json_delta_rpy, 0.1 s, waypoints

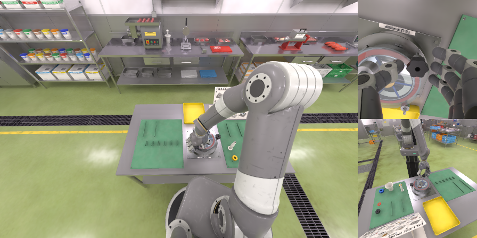R 387 220 116, 0 0 -100, -58 81 0, 50, tips 0 -37 175, 30 35 178, 0 36 179, -30 35 178. Base. Camera 8 188 911, 55 25 -80, 41 -91 0

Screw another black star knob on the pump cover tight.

{"arm": {"position": {"x": 1.7, "y": 0.6, "z": 0.2}, "rotation": {"roll": 0.2, "pitch": 0.0, "yaw": 36.9}, "thumb": {"thumb_x": 0.0, "thumb_y": -0.1, "thumb_z": -0.1}, "index": {"index_x": 0.0, "index_y": -0.2, "index_z": -0.2}, "middle": {"middle_x": 0.0, "middle_y": 0.2, "middle_z": -0.3}, "ring": {"ring_x": 0.0, "ring_y": -0.2, "ring_z": -0.2}}, "base": {"forward": 0.1, "left": 0.0, "turn_left": 0.0}}
